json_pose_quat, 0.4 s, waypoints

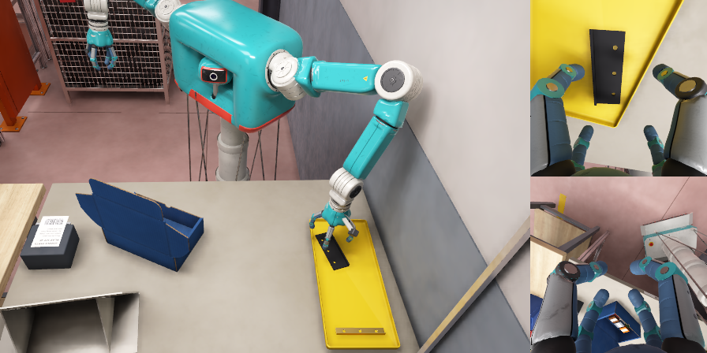R 296 -355 329, 13 0 -99, -49 87 -7, 39, tips 0 -26 123, 27 0 123, 0 26 123, -26 0 123. L 128 571 100, 0 -2 -100, 93 36 -1, 100, tips 0 57 123, 57 0 123, 0 -57 123, -57 0 124. Base. Camera 858 901 1061, -55 -46 -70, -69 72 7
{"right": {"position": [0.296, -0.355, 0.329], "rotation": [0.064, -0.254, 0.965, -0.019], "gripper": 0.039, "thumb": [0.000, -0.026, 0.123], "index": [0.027, 0.000, 0.123], "middle": [0.000, 0.026, 0.123], "ring": [-0.026, 0.000, 0.123]}, "left": {"position": [0.128, 0.571, 0.100], "rotation": [0.005, 0.564, 0.826, -0.007], "gripper": 0.100, "thumb": [0.000, 0.057, 0.123], "index": [0.057, 0.000, 0.123], "middle": [0.000, -0.057, 0.123], "ring": [-0.057, 0.000, 0.124]}, "base": [0.000, 0.000, 0.000]}

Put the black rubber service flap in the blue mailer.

{"right": {"position": [0.296, -0.355, 0.328], "rotation": [0.065, -0.254, 0.965, -0.019], "index": [0.026, 0.000, 0.123]}, "left": {"position": [0.109, 0.594, 0.063], "rotation": [-0.003, 0.585, 0.811, 0.001], "gripper": 0.101, "ring": [-0.057, 0.000, 0.123]}, "base": [0.000, 0.000, 0.001]}
